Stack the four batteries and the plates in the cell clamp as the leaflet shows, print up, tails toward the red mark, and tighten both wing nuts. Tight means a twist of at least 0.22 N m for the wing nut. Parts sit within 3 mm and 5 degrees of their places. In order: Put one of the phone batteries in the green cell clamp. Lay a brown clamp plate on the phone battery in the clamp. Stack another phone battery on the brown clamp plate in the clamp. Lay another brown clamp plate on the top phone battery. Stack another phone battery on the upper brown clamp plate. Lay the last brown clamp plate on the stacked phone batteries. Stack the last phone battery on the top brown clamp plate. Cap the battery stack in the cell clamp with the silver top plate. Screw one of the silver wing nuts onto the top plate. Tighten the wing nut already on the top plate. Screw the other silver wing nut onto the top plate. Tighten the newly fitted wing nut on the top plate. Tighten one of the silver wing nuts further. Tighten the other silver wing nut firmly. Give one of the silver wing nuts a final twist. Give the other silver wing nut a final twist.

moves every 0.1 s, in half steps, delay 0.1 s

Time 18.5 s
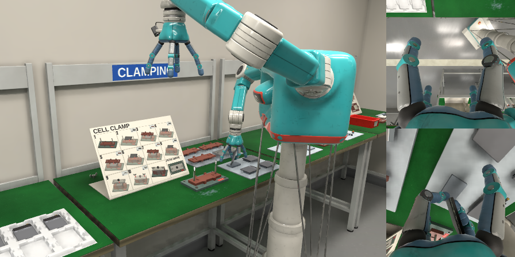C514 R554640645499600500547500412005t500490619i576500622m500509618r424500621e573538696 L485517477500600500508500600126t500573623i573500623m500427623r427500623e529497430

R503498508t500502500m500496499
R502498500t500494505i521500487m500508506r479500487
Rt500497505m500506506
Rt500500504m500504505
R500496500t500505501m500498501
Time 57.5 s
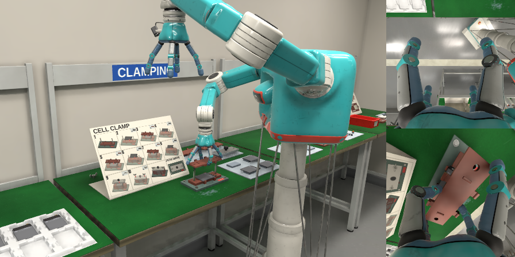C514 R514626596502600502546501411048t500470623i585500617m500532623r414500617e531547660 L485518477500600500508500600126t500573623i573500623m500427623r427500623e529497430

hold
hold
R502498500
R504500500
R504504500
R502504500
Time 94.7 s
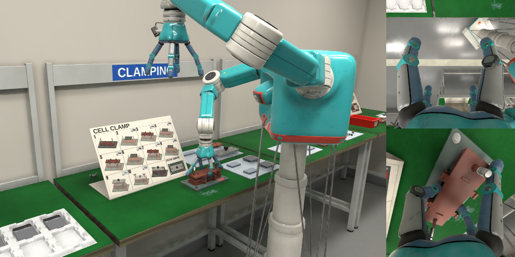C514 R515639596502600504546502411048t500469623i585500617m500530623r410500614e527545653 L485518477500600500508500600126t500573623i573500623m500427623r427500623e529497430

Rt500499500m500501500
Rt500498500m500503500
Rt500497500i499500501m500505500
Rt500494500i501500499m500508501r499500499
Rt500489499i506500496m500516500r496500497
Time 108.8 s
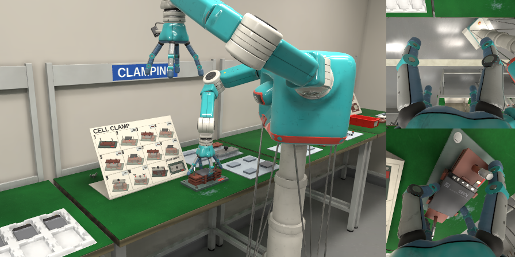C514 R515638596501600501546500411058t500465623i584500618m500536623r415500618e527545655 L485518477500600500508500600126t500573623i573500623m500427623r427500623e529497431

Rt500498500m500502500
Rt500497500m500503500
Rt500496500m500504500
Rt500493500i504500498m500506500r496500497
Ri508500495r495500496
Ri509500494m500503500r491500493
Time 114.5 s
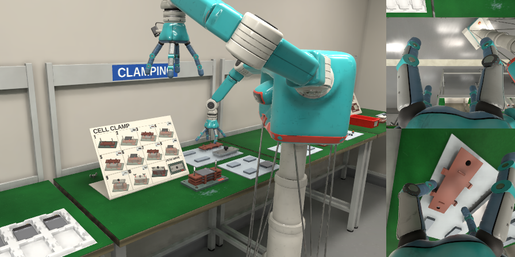C514 R529638716500600500545500411070t500458623i596500609m500542623r403500608e571527697 L485518477500600500508500600126t500573623i573500623m500427623r427500623e529497430

R502528502
R500524502
R502520500
R502514498
R500506500
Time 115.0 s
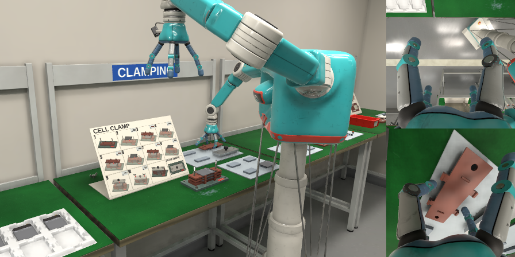C514 R529645716500600500546500411070t500458623i596500609m500542623r403500608e569534695 L485518477500600500508500600126t500573623i573500623m500427623r427500623e529497430

hold
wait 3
Rt500505500m500495500
hold
Rt500505500m500495500
Rt500505500m500495500
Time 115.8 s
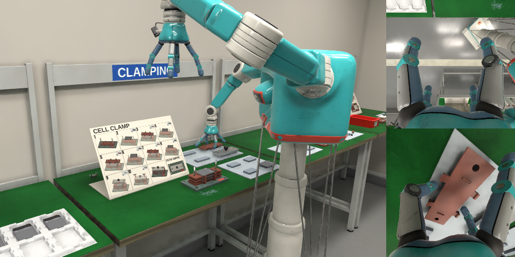C514 R529646716499600500546500411064t500461623i596500609m500539623r403500608e569535695 L485518477500600500508500600126t500573623i573500623m500427623r427500623e529497430

Rt500505500m500495500
Rt500505500m500495500
Rt500505500m500495500
Rt500505500m500495500
Rt500501500m500499500
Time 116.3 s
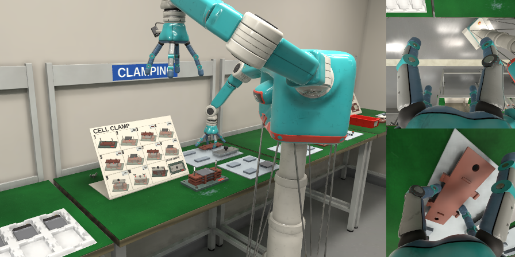C514 R529646716499600500546500411050t500469623i596500609m500532623r403500608e569535695 L485518477500600500508500600126t500573623i573500623m500427623r427500623e529497430

Rt500504498i498500501m500494498r501500501
Ri495500504m500493498r504500503
Rt500505499m500492498r505500504
Rm500493498r505500504
Ri496500503r505500504
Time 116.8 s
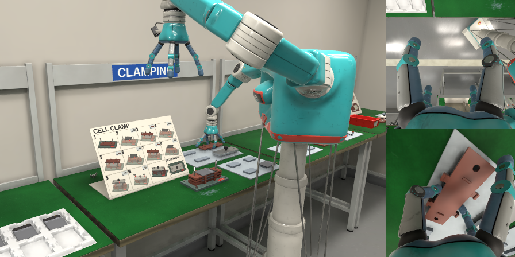C514 R529646716499600500546500411048t500470623i592500612m500531623r408500612e569535695 L485518477500600500508500600126t500573623i573500623m500427623r427500623e529497430

Ri496500503r505500504
Ri496500503r505500503
Ri496500503r503500502
R502494500
R500488500i497500502r502500501
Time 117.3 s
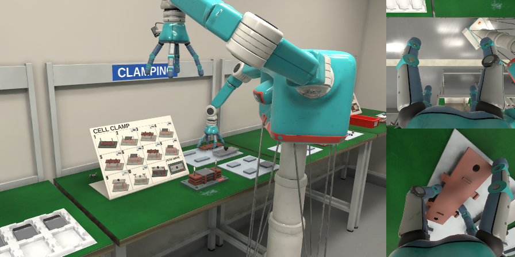C514 R529646716499600500546500411048t500470623i588500615m500531623r414500616e569535695 L485518477500600500508500600126t500573623i573500623m500427623r427500623e529497430

R500480500
R500470500
R502472500
R502484498
hold
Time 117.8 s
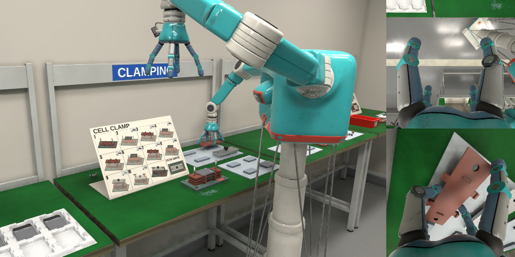C514 R529641716499600500546500411048t500470623i586500616m500531623r414500616e570531696 L485518477500600500508500600126t500573623i573500623m500427623r427500623e529497430

hold
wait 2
R501478488
R497460476
R496450460
R496448444e502446502 Le500502500
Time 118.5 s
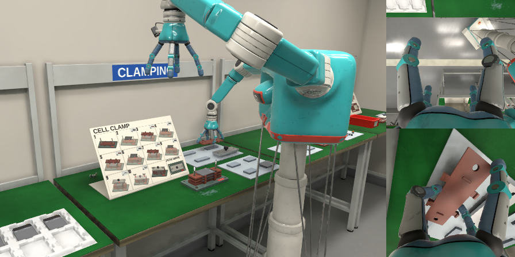C514 R528637714499600500545500411048t500470623i586500616m500531623r414500616e571527697 L485518477500600500508500600126t500573623i573500623m500427623r427500623e529497430

R495456432
R492468424500500498500
R492478420
R491478416
R491478412
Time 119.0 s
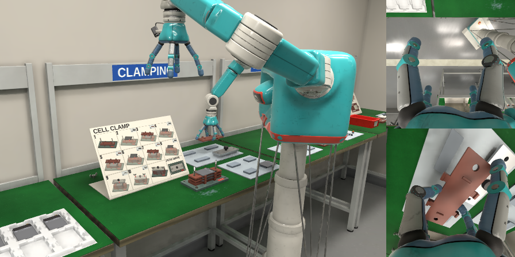C514 R527628697500600500546500411048t500470623i586500616m500531623r414500616e570516697 L485518477500600500508500600126t500573623i573500623m500427623r427500623e529497430

R490480409500500498500
R490486407e464498486
R490490407
R490490407
R492488408500500498500
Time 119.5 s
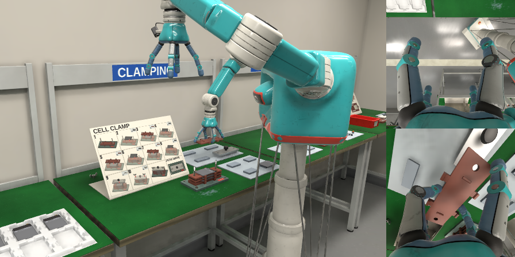C514 R523624670501600500546500411048t500470623i586500616m500531623r414500616e563515694 L485518477500600500508500600126t500573623i573500623m500427623r427500623e529497430

R496490410
R496492410
R496494410
R496496410
R500496409e445516460
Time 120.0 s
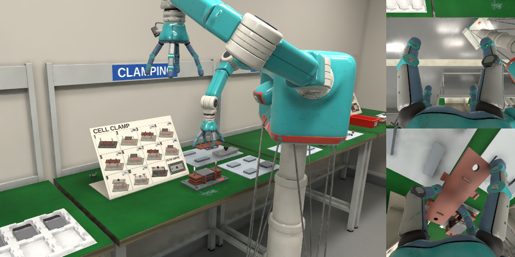C514 R521623645502600501546500411048t500470623i586500616m500531623r414500616e551519688 L485518477500600500508500600126t500573623i573500623m500427623r427500623e529497430

R503494411
R501496411
R498496410
R492498410
R488500409
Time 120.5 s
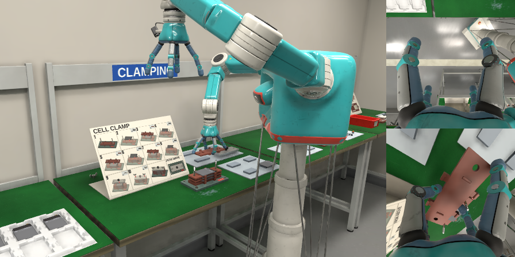C514 R521623620502600500546500411048t500470623i586500616m500531623r414500616e536525675 L485518477500600500508500600126t500573623i573500623m500427623r427500623e529497430

R484500409
R483500417
R483508439
R488514461500500502500
R494508483
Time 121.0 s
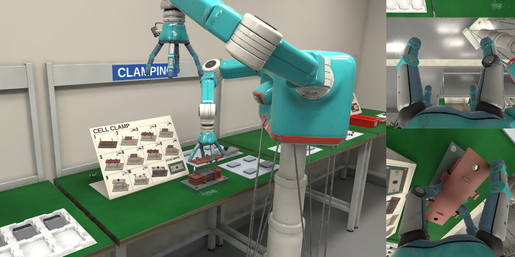C514 R516625597502600501546500411048t500470623i586500616m500531623r414500616e525533658 L485518477500600500508500600126t500573623i573500623m500427623r427500623e529497431

hold
hold
hold
hold
hold
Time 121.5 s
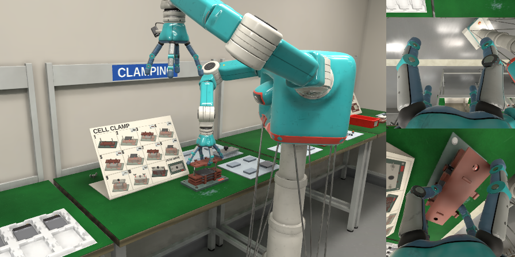C514 R515626595501600501546500411048t500470623i586500616m500531623r414500616e524534656 L485518477500600500508500600126t500573623i573500623m500427623r427500623e529497431

hold
R500498502500498500500
R498502504
R498504504t500506498m500494499
R500504502
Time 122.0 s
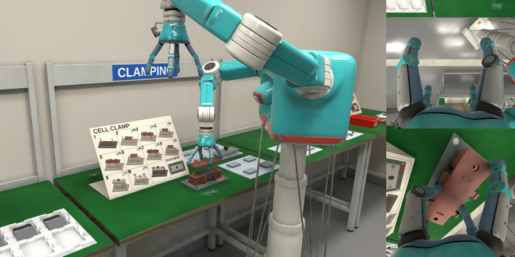C514 R515627596501600501547500412048t500470623i586500616m500531623r414500616e525534656 L485518477500600500508500600126t500573623i573500623m500427623r427500623e529497431

R502504500
R502506500
R502506498
R502506498
R502504500
